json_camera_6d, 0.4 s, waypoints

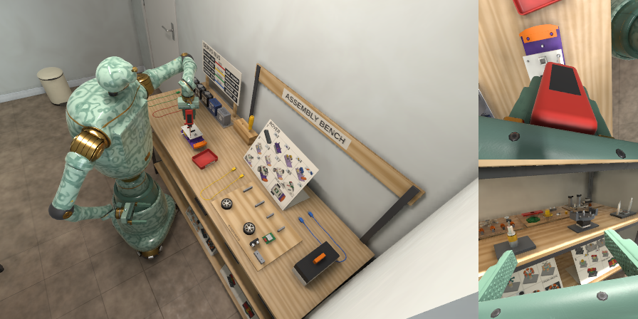R -511 298 1428, 98 7 16, 9 61 -79, 110. L -285 -243 1476, -9 67 74, -98 6 -18, 42. Base. Camera 2033, 9 -67 -74
{"right": {"position": [-0.511, 0.298, 1.428], "rotation": [0.149, -0.793, -0.590, 0.089, 0.605, -0.791], "gripper": 0.110}, "left": {"position": [-0.285, -0.243, 1.476], "rotation": [0.164, 0.743, -0.649, -0.982, 0.060, -0.179], "gripper": 0.042}, "base": [0.000, 0.000, 0.000]}

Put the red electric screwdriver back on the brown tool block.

{"right": {"position": [-0.511, 0.298, 1.427], "rotation": [0.149, -0.793, -0.590, 0.089, 0.605, -0.791], "gripper": 0.110}, "left": {"position": [-0.208, -0.257, 1.439], "rotation": [0.244, 0.732, -0.636, -0.966, 0.123, -0.228], "gripper": 0.032}, "base": [0.000, 0.000, 0.000]}
